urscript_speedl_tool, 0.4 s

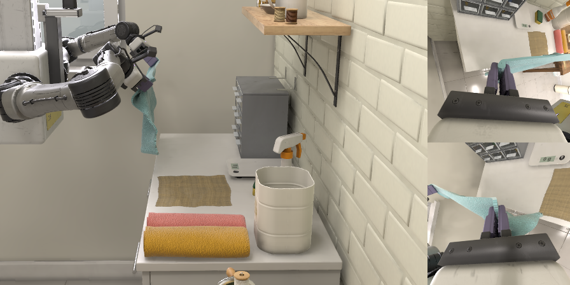R -210 362 1833, 52 56 64, 46 45 -76, 4. L -229 365 2293, 63 64 -44, -29 -33 -90, 8. Base. Camera 1481, 0 29 96, 100 -1 0

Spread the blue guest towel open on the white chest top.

speedl(in_tool([-0.064, 0.061, 0.078, -0.13, -0.22, 0.18]), a=5) # right
rq_move(242) # right
speedl(in_tool([-0.054, -0.045, 0.088, 0.05, -0.23, -0.13]), a=5) # left
rq_move(236) # left
set_base([0.000, 0.000, 0.000])
